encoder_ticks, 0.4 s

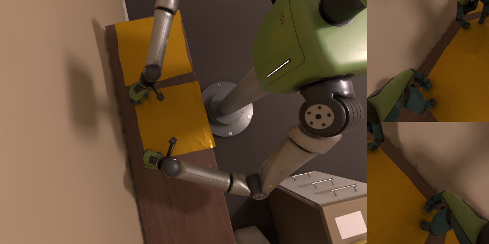R joints 71 21 -101 81 38 -48 65, 608 -15 15, 1 0 -100, 95 32 1, 26, tips 15 27 125, 24 68 125, 6 67 125, -10 40 66, -22 39 59. L joints 27 41 -33 90 45 -57 4, 586 273 15, 0 1 -100, -93 36 1, 26, tips 15 -26 124, 24 -68 125, 6 -67 125, -10 -40 66, -22 -39 59. Camera 427 224 885, -1 -10 -100, -99 17 -1
2853,2291,899,2974,2480,1502,2788,26,15,27,125,24,68,125,6,67,125,-10,40,66,-22,39,59,2356,2514,1667,3068,2558,1404,2093,26,15,-26,124,24,-68,125,6,-67,125,-10,-40,66,-22,-39,59

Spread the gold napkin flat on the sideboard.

2847,2298,900,2991,2465,1494,2800,26,15,27,124,25,68,126,6,68,125,-10,40,66,-21,39,59,2356,2512,1666,3065,2557,1404,2093,28,15,-25,124,24,-71,126,6,-67,125,-10,-41,66,-21,-39,58
